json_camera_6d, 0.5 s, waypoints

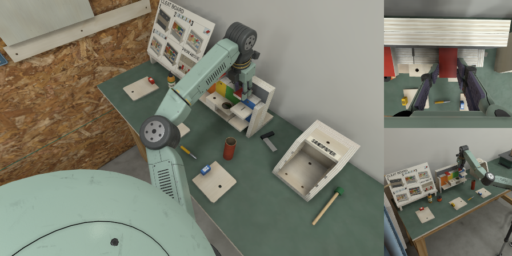R 192 -145 814, 21 47 86, 65 58 -48, 39. Base. Camera 784, -3 -61 -79
{"arm": {"position": [0.192, -0.145, 0.814], "rotation": [0.727, -0.661, 0.186, 0.654, 0.584, -0.480], "gripper": 0.039}, "base": [0.000, 0.000, 0.000]}

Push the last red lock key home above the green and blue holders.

{"arm": {"position": [0.193, -0.146, 0.815], "rotation": [0.726, -0.663, 0.182, 0.653, 0.583, -0.483], "gripper": 0.051}, "base": [0.000, 0.000, 0.000]}
